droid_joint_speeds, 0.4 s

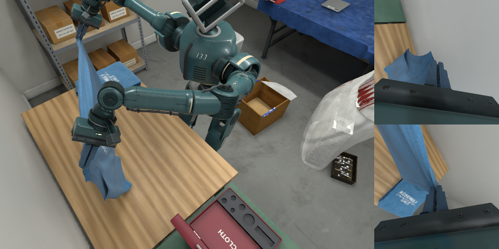R joints 138 70 -100 113 -94 101 -28, 437 -370 1294, 54 -23 -81, 74 -33 58, 4. L joints 119 24 -102 59 -96 72 -76, 694 205 1293, 66 8 -74, 71 -40 58, 4. Torso joints 459. Base. Camera 683 623 1871, -39 -46 -80, -76 65 0

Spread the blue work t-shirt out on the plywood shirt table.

[-0.07, -0.22, -0.04, -0.33, -0.17, -0.32, -0.24, 0.99, 0.04, 0.09, 0.01, -0.02, -0.09, -0.13, 0.13, 1.00, 0.002, 0.000, 0.000, 0.000]
